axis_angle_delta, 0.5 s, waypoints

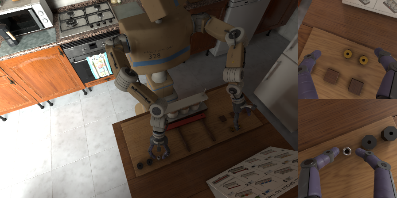R 616 -252 49, 42 -19 -88, -41 -91 0, 32, tips 0 -25 146, 0 24 147. L 617 261 88, 49 22 -85, 40 -92 0, 109, tips 0 64 146, 0 -62 147. Base. Camera 860 -330 963, -55 14 -82, 35 94 -7

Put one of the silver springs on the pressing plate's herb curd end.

right position: 0.0 0.0 -0.7; rotation: 0.42 -0.45 0.79 0.1; gripper: 2.5; thumb: 0.0 0.6 0.0; index: 0.0 -0.5 0.0
left position: 0.0 0.0 0.0; gripper: 10.9; index: 0.0 0.0 0.0
base: 0.0 0.0 0.0
